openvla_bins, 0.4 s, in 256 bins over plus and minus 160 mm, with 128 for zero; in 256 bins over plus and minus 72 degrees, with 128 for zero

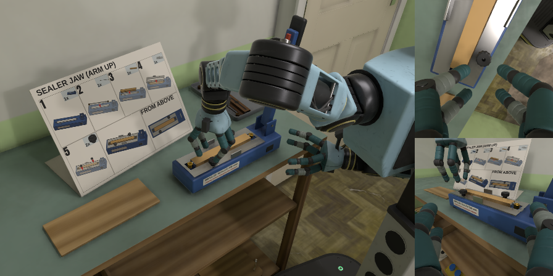R 234 37 1048, -98 -13 13, 18 -60 77, 112, tips 19 -66 131, 19 66 131, -19 66 131, -19 -66 131. L 10 34 986, -4 79 61, 89 30 -33, 32, tips 19 24 131, 19 -24 131, -19 -24 131, -19 24 131. Base. Camera 757, 4 -79 -62

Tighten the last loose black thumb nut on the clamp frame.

133 129 129 128 128 128 255 128 128 128 128 128 128 128 128 128 128 128 128 128 118 119 128 125 126 86 128 131 128 128 125 128 128 124 128 128 132 128 128 128 128
